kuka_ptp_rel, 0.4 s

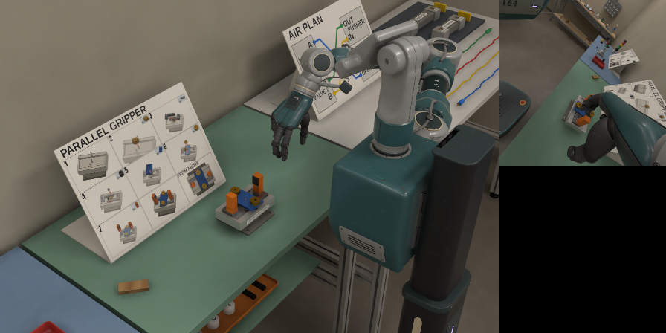R joints 102 73 -94 124 120 -64 -42, 383 -142 179, 2 1 -100, 3 100 1, 70, tips 15 4 124, 24 89 125, 7 89 125, -10 41 65, -21 39 59. Torso joints 624. Base. Camera -443 1046 1162, 51 -63 -59, -78 -63 0

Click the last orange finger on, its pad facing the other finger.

PTP_REL {A1 -0.18, A2 6.70, A3 1.90, A4 -0.28, A5 2.70, A6 -5.15, A7 -5.40}
GRIP(70.1)
SET_ring({ring_x 0.0, ring_y -1.0, ring_z 0.9})
